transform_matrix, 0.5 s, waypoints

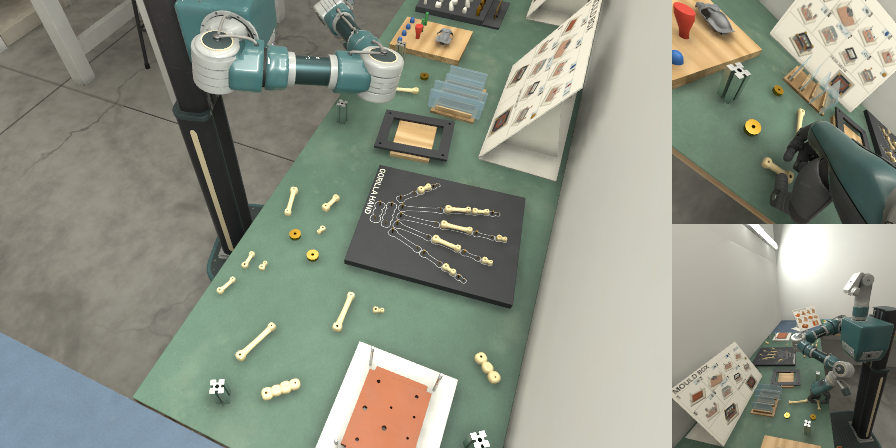R 335 212 17, -1 -1 -100, 99 -16 -1, 8, tips 18 31 107, 18 64 108, 7 43 74, -10 40 66, -22 40 60. Base. Camera 439 -959 877, -10 59 -80, 99 16 -1
matrix: 0.163 0.987 -0.008 0.335 0.987 -0.163 -0.007 0.212 -0.008 -0.007 -1.000 0.017; gripper: 0.008; thumb: 0.018 0.031 0.107; index: 0.018 0.064 0.108; middle: 0.007 0.043 0.074; ring: -0.010 0.040 0.066; little: -0.022 0.040 0.060
base: 0.000 0.000 0.000

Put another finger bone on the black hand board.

matrix: 0.163 0.987 -0.006 0.334 0.987 -0.163 -0.005 0.213 -0.006 -0.005 -1.000 -0.002; gripper: 0.009; thumb: 0.018 0.030 0.107; ring: -0.010 0.040 0.065; little: -0.021 0.040 0.060
